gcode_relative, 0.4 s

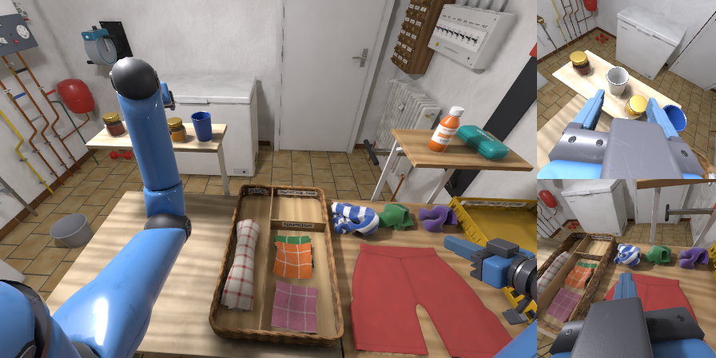R 511 -333 287, 75 43 -50, 50 -86 0, 0. L 641 456 487, 67 46 -57, 57 -82 0, 76. Base. Head 13 41. Camera 112 18 761, 73 16 -66, 22 -98 0

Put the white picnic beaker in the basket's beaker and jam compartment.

T1 G91 G1 X0.0 Y0.0 Z0.0 A0.0 B0.0 C0.0 S3.0
T2 G91 G1 X16.4 Y36.6 Z-9.3 A-3.8 B5.1 C2.2 S75.6
